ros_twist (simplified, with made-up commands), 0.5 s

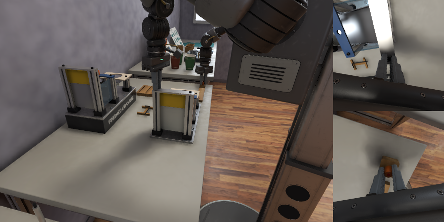R 474 -570 837, 0 -1 -100, -68 -74 0, 17. L 419 79 1030, 0 0 -100, 8 100 0, 8. Base. Camera 14 666 1301, 46 -75 -47, -85 -53 1

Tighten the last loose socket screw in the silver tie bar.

right_twist: {linear: {x: 0.000, y: 0.000, z: 0.000}, angular: {x: 0.00, y: 0.00, z: 0.00}}
right_gripper: {position: 0.000}
left_twist: {linear: {x: 0.000, y: 0.001, z: -0.002}, angular: {x: 0.00, y: 0.00, z: 2.20}}
left_gripper: {position: 0.020}
cmd_vel: {linear: {x: 0.000, y: 0.000}, angular: {z: 0.000}}
